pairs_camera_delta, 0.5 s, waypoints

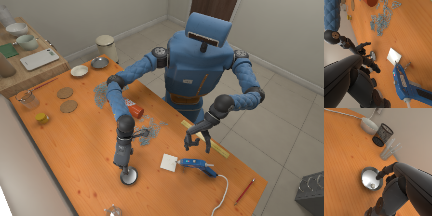R -163 259 727, -4 56 83, -23 80 -55, 52, tips 17 0 123, 28 92 125, 6 44 75, -13 40 67. L 147 174 647, 3 99 11, 96 0 -30, 46, tips 17 -4 123, 27 -88 125, 6 -44 74, -13 -40 66. Camera 789, 5 -59 -81

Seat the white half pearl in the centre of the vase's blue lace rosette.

R: position x=-2 y=-11 z=+11 rotation rx=-0.6 ry=-0.2 rz=+0.1 grip=+1 thumb thumb_x=+0 thumb_y=+0 thumb_z=+0 index index_x=+0 index_y=+0 index_z=+0 middle middle_x=+0 middle_y=+0 middle_z=+1 ring ring_x=+0 ring_y=+0 ring_z=+0 | L: grip=+1 thumb thumb_x=+0 thumb_y=+0 thumb_z=+0 index index_x=+0 index_y=+0 index_z=+0 middle middle_x=+0 middle_y=+0 middle_z=+0 ring ring_x=+0 ring_y=+0 ring_z=+0
